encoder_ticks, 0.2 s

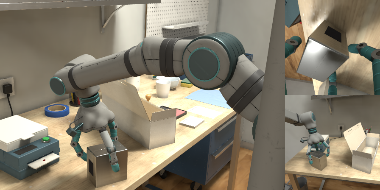R joints -47 32 13 67 -12 74 30, 543 383 77, 7 -20 -98, 94 35 0, 112, tips 0 -91 179, 46 26 179, -45 27 179. Camera -437 436 598, 93 -17 -31, -16 -99 4
1513,2416,2191,2806,1916,2896,2389,112,0,-91,179,46,26,179,-45,27,179

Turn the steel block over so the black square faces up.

1462,2481,2184,2762,1801,2977,2465,112,0,-91,179,47,27,178,-45,27,179
